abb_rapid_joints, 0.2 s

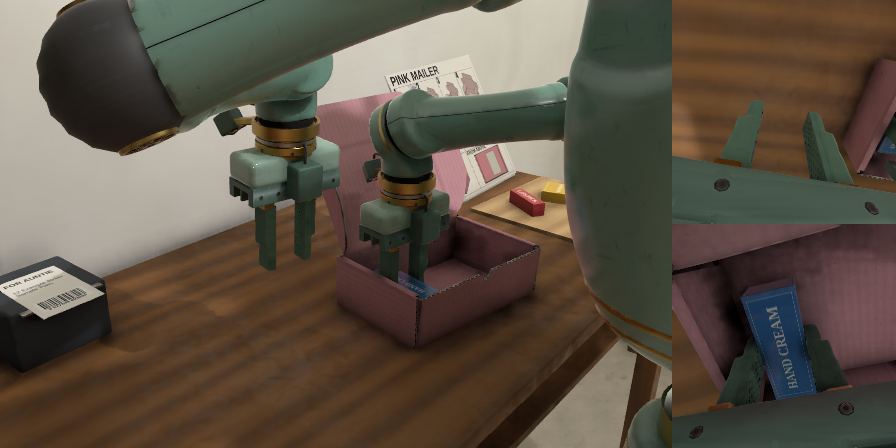R joints 49 -19 -79 58 73 -106 97, 350 156 42, 0 -1 -100, 17 -98 1, 35. L joints 31 70 -49 126 92 -101 92, 335 326 135, 4 2 -100, 17 -99 -1, 36. Torso joints 389. Base. Camera -317 619 463, 81 -44 -38, -48 -88 0
T_ROB_R: MoveAbsJ [48.8,-18.9,-78.9,58.1,73.0,-105.7,97.4], vmax, fine, tool0;
T_ROB_R: g_MoveTo 35.2;
T_ROB_L: MoveAbsJ [31.5,69.6,-49.4,126.5,91.7,-101.1,91.8], vmax, fine, tool0;
T_ROB_L: g_MoveTo 35.9;
Set_torso [389.3];
Set_base [0.0,0.0,0.0];

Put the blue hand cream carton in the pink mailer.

T_ROB_R: MoveAbsJ [49.3,-19.1,-82.3,54.9,72.5,-99.7,94.7], vmax, fine, tool0;
T_ROB_R: g_MoveTo 29.0;
T_ROB_L: MoveAbsJ [31.4,69.6,-49.5,126.4,91.6,-101.0,91.8], vmax, fine, tool0;
Set_torso [390.4];
